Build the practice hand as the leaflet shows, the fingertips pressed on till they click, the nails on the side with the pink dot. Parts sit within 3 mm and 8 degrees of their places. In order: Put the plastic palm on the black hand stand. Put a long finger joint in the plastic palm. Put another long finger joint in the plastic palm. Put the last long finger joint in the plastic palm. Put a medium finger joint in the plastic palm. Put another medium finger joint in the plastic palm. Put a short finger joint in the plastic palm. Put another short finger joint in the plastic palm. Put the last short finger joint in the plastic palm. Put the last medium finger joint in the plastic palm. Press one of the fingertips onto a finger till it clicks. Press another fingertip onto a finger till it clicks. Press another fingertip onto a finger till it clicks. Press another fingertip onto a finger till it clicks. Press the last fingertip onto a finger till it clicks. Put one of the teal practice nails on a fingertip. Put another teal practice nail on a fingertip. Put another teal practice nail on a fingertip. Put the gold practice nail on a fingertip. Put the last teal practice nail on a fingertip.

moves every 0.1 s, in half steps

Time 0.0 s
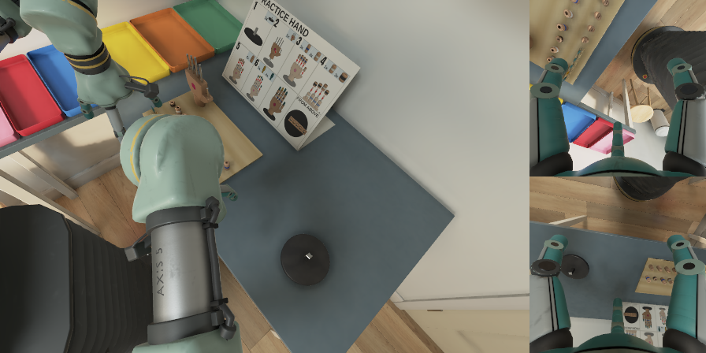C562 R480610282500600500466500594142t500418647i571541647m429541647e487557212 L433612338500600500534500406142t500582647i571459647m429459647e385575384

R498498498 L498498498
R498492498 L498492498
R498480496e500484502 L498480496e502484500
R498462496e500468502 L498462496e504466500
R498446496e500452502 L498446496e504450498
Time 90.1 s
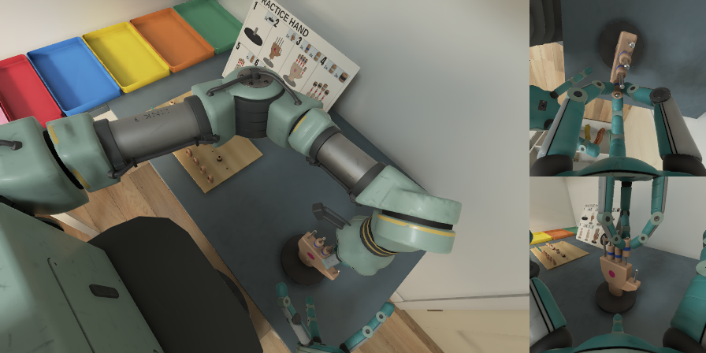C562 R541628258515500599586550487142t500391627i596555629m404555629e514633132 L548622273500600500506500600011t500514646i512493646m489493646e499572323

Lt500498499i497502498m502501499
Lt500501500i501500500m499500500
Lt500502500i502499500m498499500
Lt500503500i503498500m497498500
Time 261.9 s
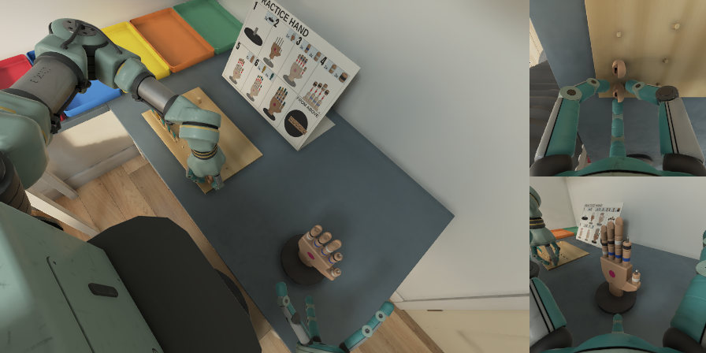C562 R541628258515500599586550487142t500391627i596555629m404555629e515633132 L475662332500600500532500595027t500522646i519489646m481489647e413589363

Lt500495500i496502500m504502500
Lm504502500
Lt500495500i496502500m504502500
Lt500495500i496502500m504502500
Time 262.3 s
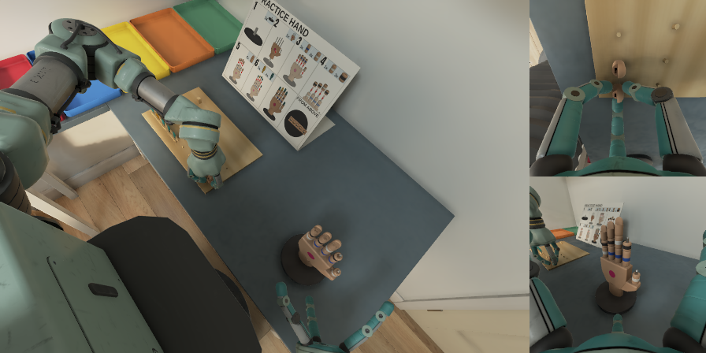C562 R541628258515500599586550487142t500391627i596555629m404555629e515633132 L475662333500600500532500595017t500516647i515491646m486492647e413589363

Li496502500m504503500
Lt500501500i496502500m501500500
Lt500498499i499501499m502501499
Lt500492497i493504496m509505495
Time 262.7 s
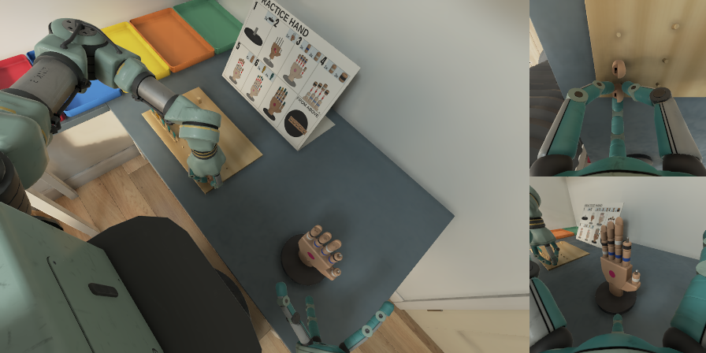C562 R541628258515500599586550487142t500391627i596555629m404555629e515633132 L475662333500600500532500595014t500515647i513493647m486492647e413589363

Lt500486494i487508492m516509491
Lt500488495m514509492
Lt500489494i488507493
hold
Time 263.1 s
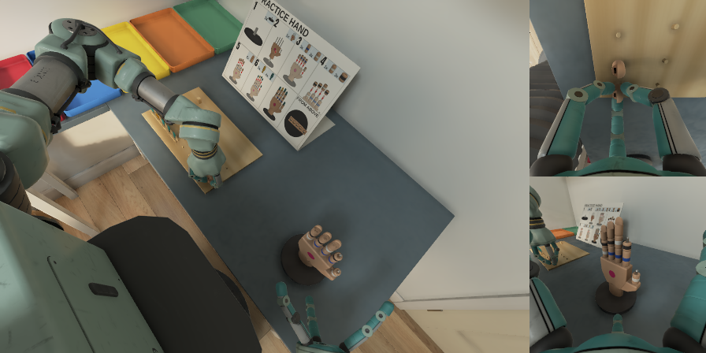C562 R541628258515500599586550487142t500391627i596555629m404555629e515633132 L475662333500600500532500595011t500513647i512493646m488492647e413589363

L498494500
L498488500
L500480498
L500474498
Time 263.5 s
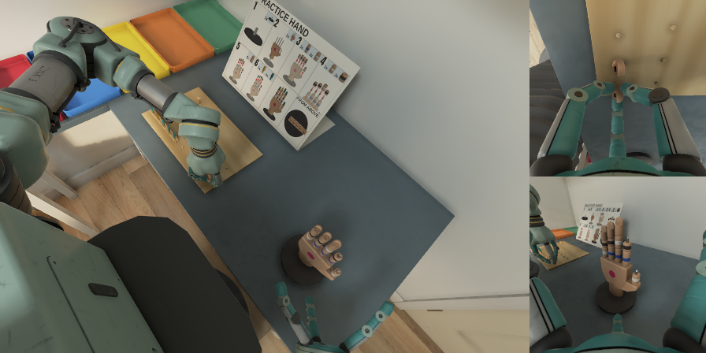C562 R541628258515500599586550487142t500391627i596555629m404555629e515633132 L475660333500600500532500595011t500513646i512493646m488492647e413588363

L500464500
L500454502
L500442498
L504434494
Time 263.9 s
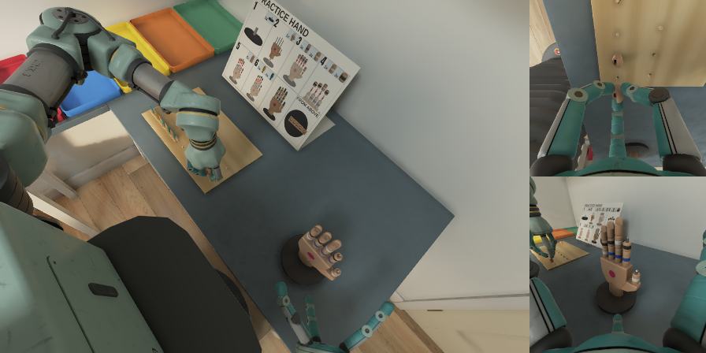C562 R541628258515500599586550487142t500391627i596555629m404555629e515633132 L475651333501600500532499595011t500513646i512493646m488492647e412584364

L511424491
L519416487
L531412482
L544412475
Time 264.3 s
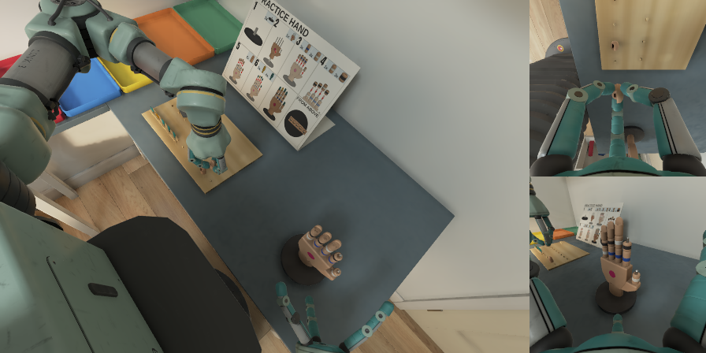C562 R541628258515500599586550487142t500391627i596555629m404555629e515633132 L479636330501600500532499595011t500513646i512493646m488492647e417577365

L560416464
L571422456500498502500
L579430451
L579436449
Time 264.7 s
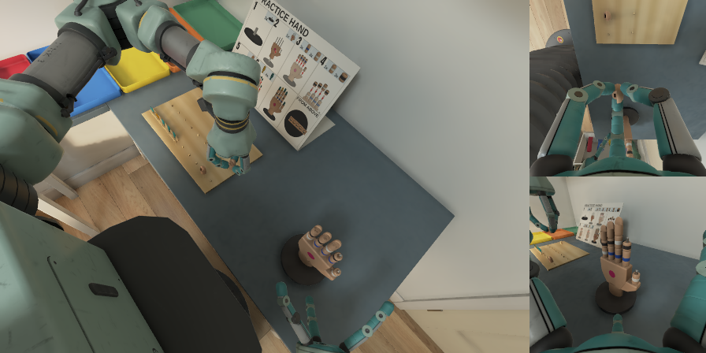C562 R541628258515500599586550487142t500391627i596555629m404555629e515633132 L493622322500600500531500595011t500513646i512493646m488492647e435570365

L579440445498498500500
L579440445
L582444441
L586448437500498500500
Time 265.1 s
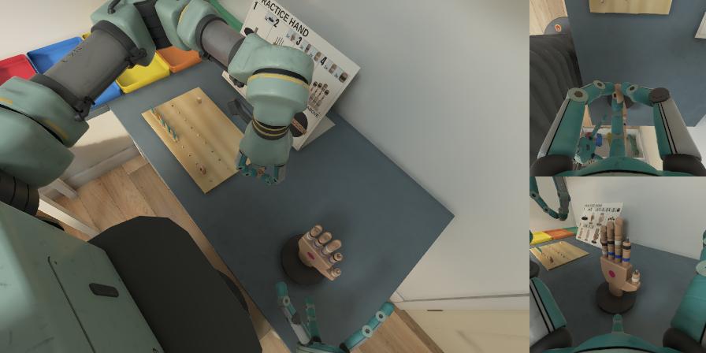C562 R541628258515500599586550487142t500391627i596555629m404555629e514633132 L509611312500600500530500595011t500513646i512493646m488492647e455563359

L586456435t500490495i488505494m513510492
L584462433500498498500
L582468431500498498500
L578472429
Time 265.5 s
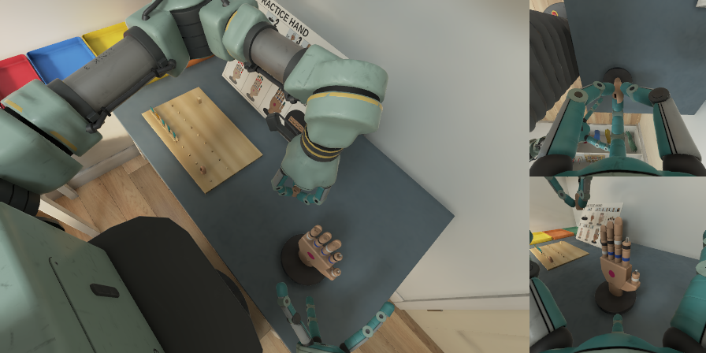C562 R541628258515500599586550487142t500391627i596555629m404555629e514633132 L525604299499600500529500596011t500513646i511493646m487493647e474557349

L573480426500498498500
L567490426
L560498428
L554502433500498500500
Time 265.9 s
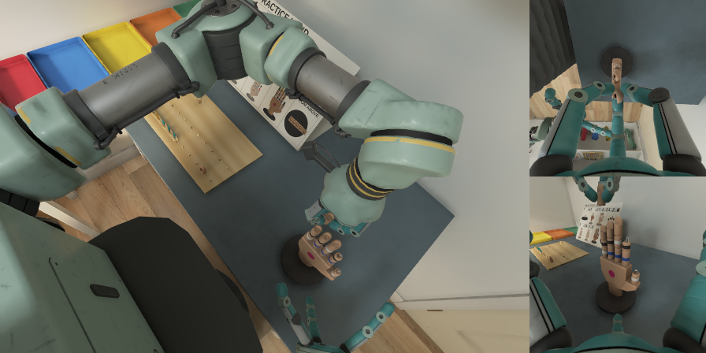C562 R541628258515500599585550487142t500391627i596555629m404555629e514633132 L539603285500600500528500596011t500513646i511493646m487493647e488555336

L548502441i490507494
L541504446
L533512454
L524522463
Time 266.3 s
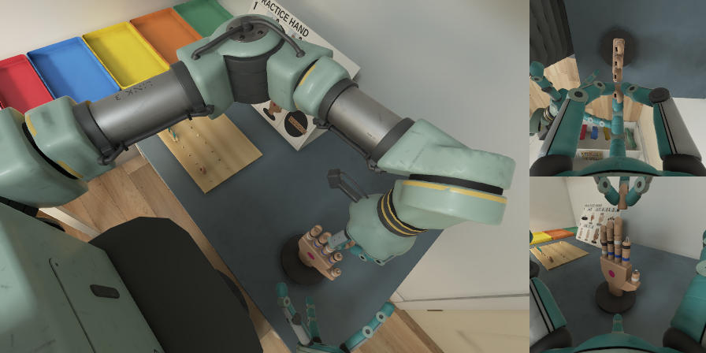C562 R541628258515500599586550487142t500391627i596555629m404555629e514633132 L547605275499600500527500596011t500513646i511493646m487493647e497555325

L515530479
L506532492
L502530500
L498524500
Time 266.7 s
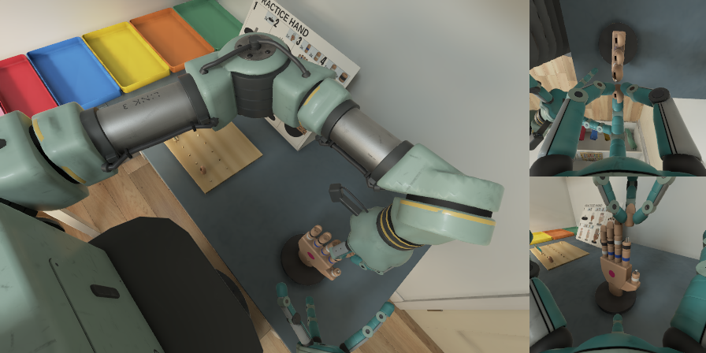C562 R541628258515500599586550487142t500391627i596555629m404555629e514633132 L549611274499600500527500596011t500513646i511493646m487493647e499559322

L498518500
L496512500
hold
hold
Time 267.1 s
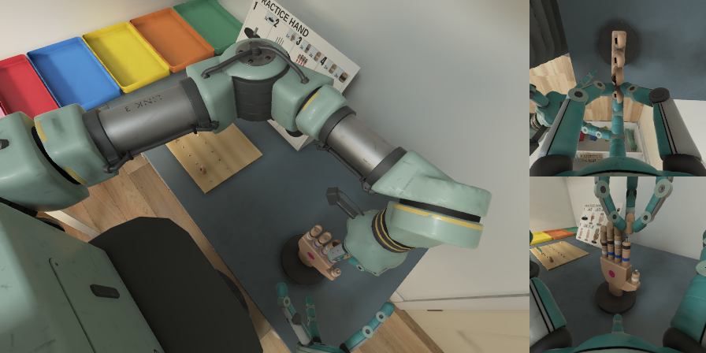C562 R541628258515500599586550487142t500391627i596555629m404555629e514633132 L549614274499600500527500596011t500513646i511493646m487493647e499561323

hold
hold
hold
L496498502
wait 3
L496498502
hold
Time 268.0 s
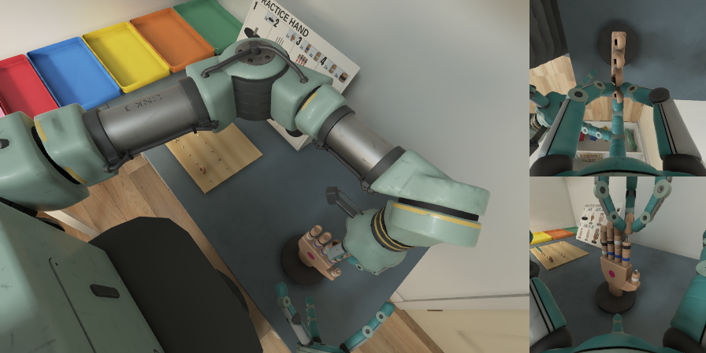C562 R541628258515500599586550487142t500391627i596555629m404555629e514633132 L548614274499600500527500596011t500513646i511493646m487493647e499561323

L496500502
L496500500500502500500
L494502500
Lt499490495m514509491
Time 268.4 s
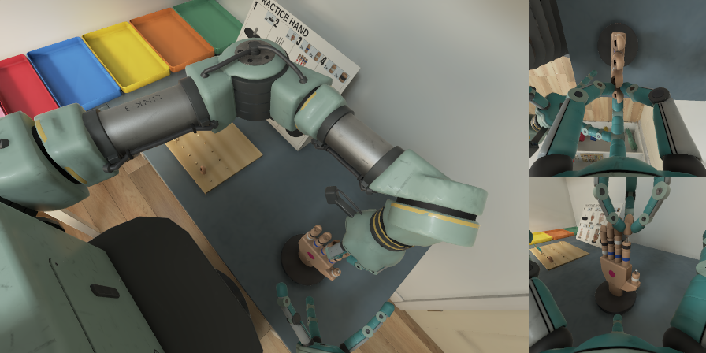C562 R541628258515500599586550487142t500391627i596555629m404555629e514633132 L548614274499600500528500596011t500513646i511493646m487493647e499562323

hold
hold
hold
hold
L496500500
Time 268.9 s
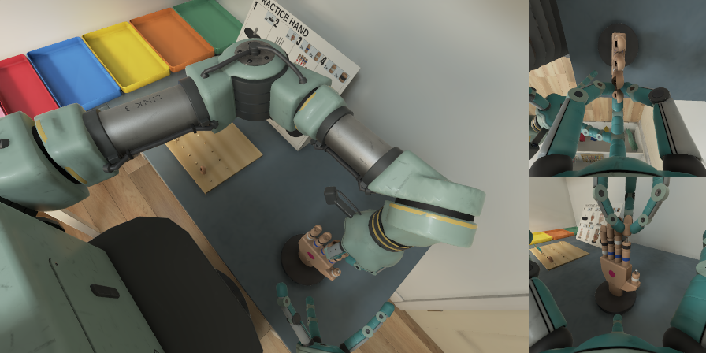C562 R541628258515500599586550487142t500391627i596555629m404555629e514633132 L548615274499600500528500596011t500514646i511494646m488493646e499562323

L496502500
hold
L498502500
L498502500
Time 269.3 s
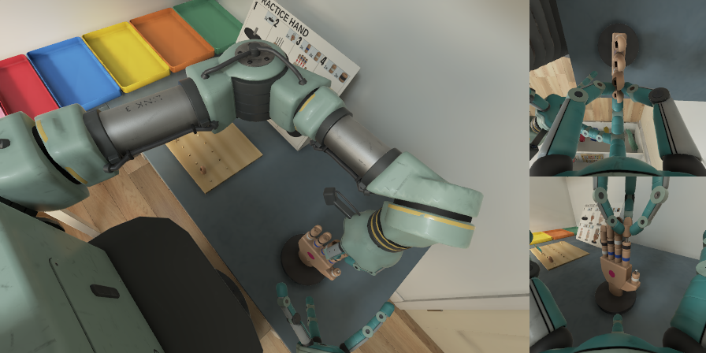C562 R541628258515500599586550487142t500391627i596555629m404555629e514633132 L548615274499600500528500596011t500514646i511494646m488493646e499562323

L498504500
hold
L496504502
L496504502
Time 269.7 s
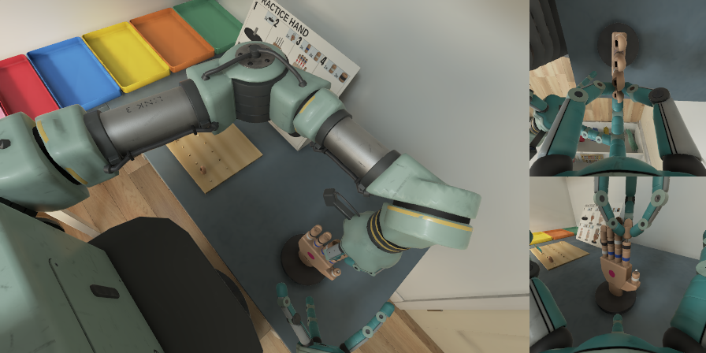C562 R541628258515500599586550487142t500391627i596555629m404555629e514633132 L548616274499600500528500596011t500513646i511494646m488493646e499563323

L496506502t499489495i489506494m514510492
L496496500t499486493i486507492m517511489
Lt499486493
Lt499486493
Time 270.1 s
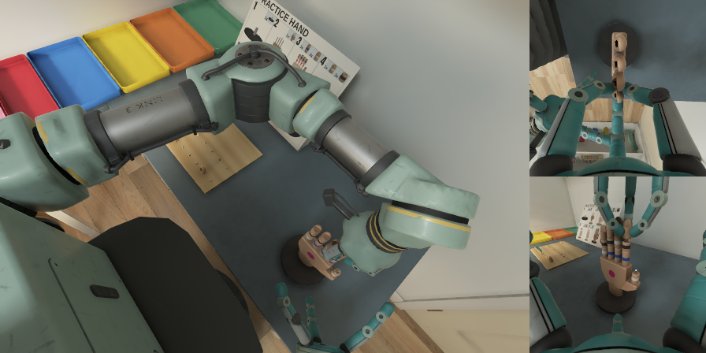C562 R541628258515500599586550487142t500391627i596555629m404555629e514633132 L548616274499600500528500596011t500513646i511493646m488493646e499563323

Lt499487493
hold
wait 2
L496500502
Lt499490495i490506495m513510492
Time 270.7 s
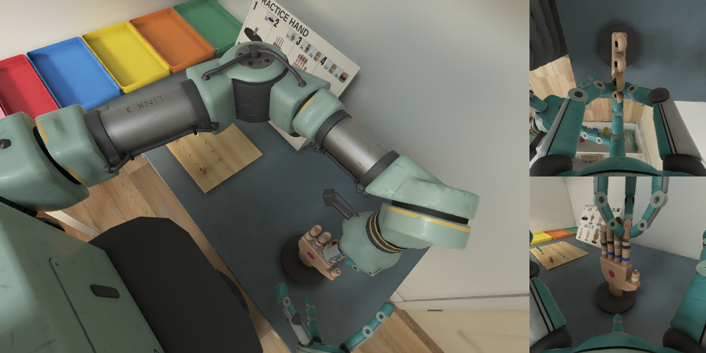C562 R541628258515500599586550487142t500391627i596555629m404555629e514633132 L548616274499600500528500596011t500513646i511493646m488493646e499563323

L496502502t499490495
L498504502t499488494i488507493m515511491
L498506502t499487493i486508491m517511489
L498506502t499485492i484509490m518512488
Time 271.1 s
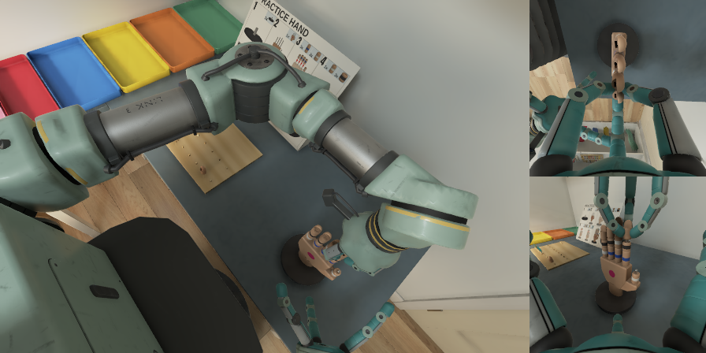C562 R541628258515500599586550487142t500391627i596555629m404555629e514633132 L548617274499600500528500596011t500513646i511494645m488493646e499563324

L496508500t499485492
Lt499485492i485508491
L496508500t499485492
L496508502
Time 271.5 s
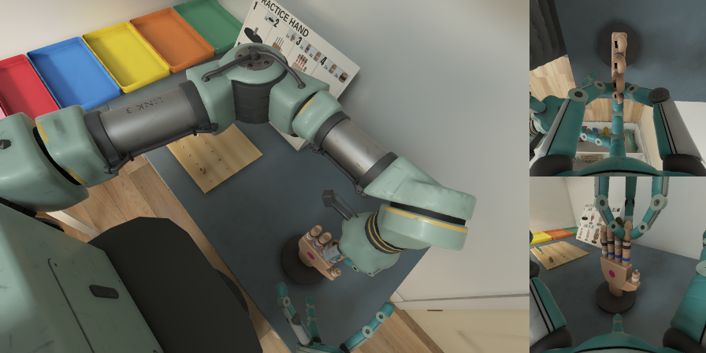C562 R541628258515500599586550487142t500391627i596555629m404555629e514633132 L548617274500600500528500596010t500513646i511494645m488493646e499564323

L496510502
hold
L496508502
hold
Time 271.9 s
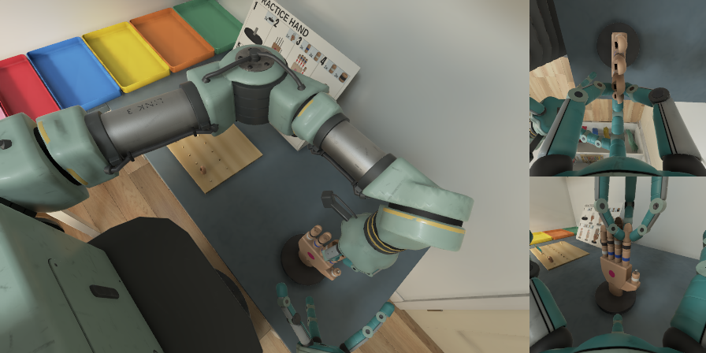C562 R541628258515500599586550487142t500391627i596555629m404555629e514633132 L548618274500600500528500596010t500513646i511493645m487493646e499564324

L496508502t499486492
L498508502t499486492
Lt499486492
Lt499486493
hold
Lt499486493
Lt499486493
Lt499486493i486509491
Lt499486493
L498504502t499486493
L496502502t499486493m519512488
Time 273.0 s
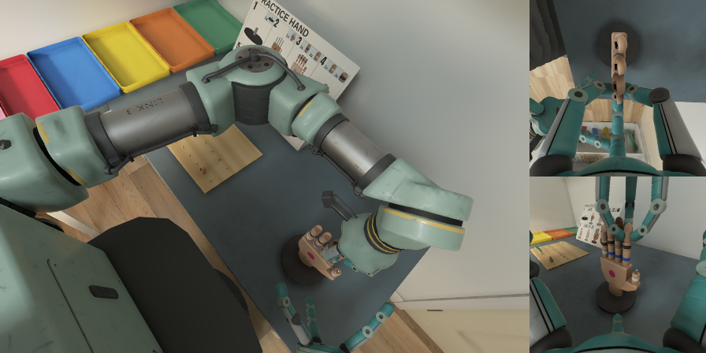C562 R541628258515500599586550487142t500391627i596555629m404555629e514633132 L548618274500600500528500596010t500513646i511493645m487493646e499564323

L496500502t499486493
L496500502t499486493
Lt499486493i486509492
L496498502t499486493
Lt499486492
L498498500t499486492
L498498500t499486492
Lt499486492
Lt498486493
Lt498486493
Lt498486493
Lt498486492
Lt498487493i487508492m517511489
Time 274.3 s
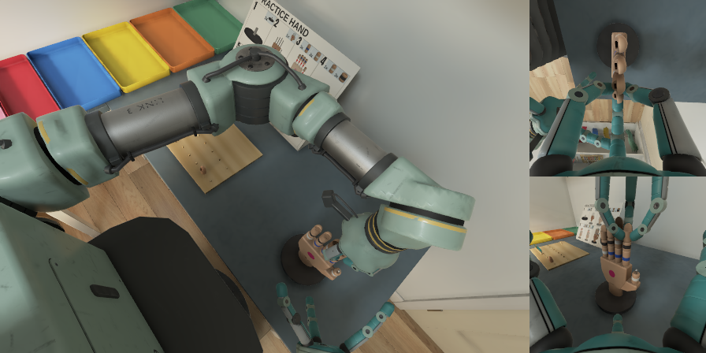C562 R541628258515500599586550487142t500391627i596555629m404555629e514633132 L548618274499600500528500596011t500513646i512493645m488493646e499564323

Lt499490495i492505495m514509492
Lt499490495
L496496502t499490495m515510491
Lt499490495
L496494502t499490495i491506495
L496494500t499489495i490506495
Lt499489495m516510491
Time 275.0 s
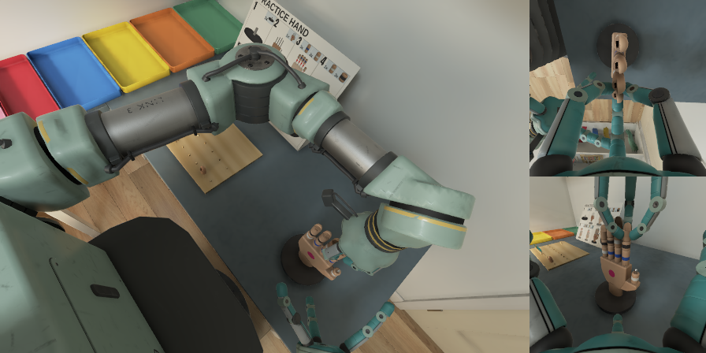C562 R541628258515500599586550487142t500391627i596555629m404555629e514633132 L548618274499600500528500596011t500513646i512493646m488493646e499564324

Lt499489495
Lt499489495
Lt499488494
Lt499488494
Lt499487493i487507493m517512489
Lt498486492i485508491m518513487
Lt498485492i484508491m519513487
Lt498485492
Lt498485492
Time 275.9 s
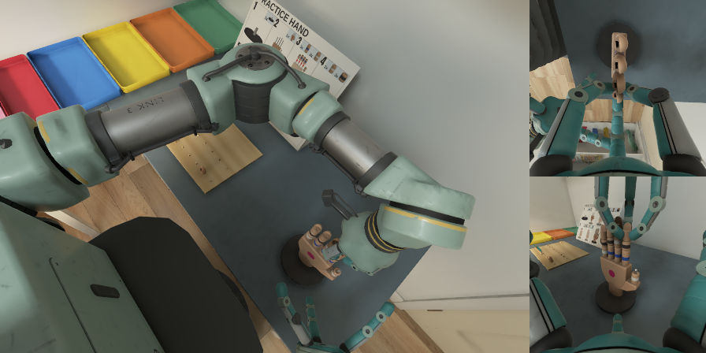C562 R541628258515500599586550487142t500391627i596555629m404555629e514633132 L548618274499600500528500596011t500513646i511494646m488493646e499564324

L496498500t498485492i485508491m518512488
L496498500500502498500t498485492
L498498500500504498500t498485492
L498498500500506500500t498485492
L498498500500508500500t498485492
